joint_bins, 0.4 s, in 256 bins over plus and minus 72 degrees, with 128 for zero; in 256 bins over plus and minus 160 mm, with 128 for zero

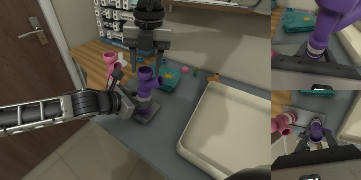R joints 115 45 -96 108 -69 95 -84, 398 -169 188, 0 1 -100, -53 -85 0, 57. L joints 75 18 -96 106 42 -23 34, 397 -170 62, 21 -87 -44, -97 -24 0, 52. Torso joints 376. Base. Head -21 43. Camera 117 -30 395, 68 -26 -68, -36 -93 0

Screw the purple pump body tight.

128 128 128 128 128 128 127 84 128 128 128 128 128 128 128 97 128 128 128 128 128 128
